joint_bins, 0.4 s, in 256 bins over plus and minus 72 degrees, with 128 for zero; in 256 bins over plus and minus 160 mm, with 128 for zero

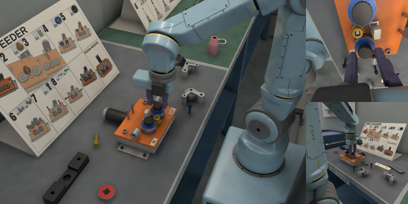R joints 19 -5 43 124 -15 70 -92, 335 146 92, 0 0 -100, 100 8 0, 31. Torso joints 356. Camera 63 773 698, 33 -68 -66, -91 -41 -3

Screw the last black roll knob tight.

125 130 125 129 127 126 104 59 128
